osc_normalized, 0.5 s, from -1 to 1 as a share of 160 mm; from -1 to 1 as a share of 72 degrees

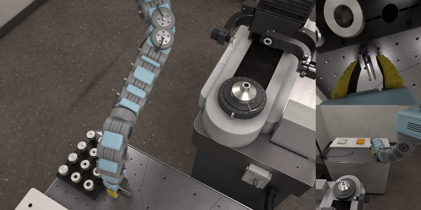R 701 -250 -15, 0 0 -100, -75 66 0, 46. Base. Camera 1122 -168 1167, -55 11 -83, 21 98 -1

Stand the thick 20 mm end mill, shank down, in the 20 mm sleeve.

[-0.001, -0.001, -0.050, 0.002, 0.002, 0.001, 0.04, 0.000, 0.000, 0.000]
